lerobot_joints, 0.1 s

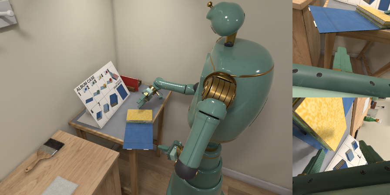R joints 13 2 0 81 87 -79 12, 492 -82 914, 40 82 -42, -18 52 84, 84. L joints 15 36 -102 94 -43 -92 -31, 263 143 816, 94 -16 -31, -17 -99 1, 0. Torso joints 448. Base. Camera 83 887 1733, 28 -76 -59, -93 -36 1
{"right_j1.pos": 12.9, "right_j2.pos": 1.8, "right_j3.pos": -0.4, "right_j4.pos": 80.6, "right_j5.pos": 86.9, "right_j6.pos": -79.0, "right_j7.pos": 11.7, "right_grip.pos": 77, "left_j1.pos": 14.9, "left_j2.pos": 35.8, "left_j3.pos": -101.5, "left_j4.pos": 93.7, "left_j5.pos": -43.2, "left_j6.pos": -91.8, "left_j7.pos": -31.2, "left_grip.pos": 0, "t1.pos": 448.0, "forward.pos": 0.0, "left.pos": 0.0, "turn_left.pos": 0.0}

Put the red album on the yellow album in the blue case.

{"right_j1.pos": 14.7, "right_j2.pos": 4.4, "right_j3.pos": -1.0, "right_j4.pos": 83.0, "right_j5.pos": 81.3, "right_j6.pos": -78.7, "right_j7.pos": 16.4, "right_grip.pos": 69, "left_j1.pos": 14.9, "left_j2.pos": 35.8, "left_j3.pos": -101.5, "left_j4.pos": 93.7, "left_j5.pos": -43.2, "left_j6.pos": -91.8, "left_j7.pos": -31.2, "left_grip.pos": 0, "t1.pos": 448.1, "forward.pos": 0.0, "left.pos": 0.0, "turn_left.pos": 0.0}
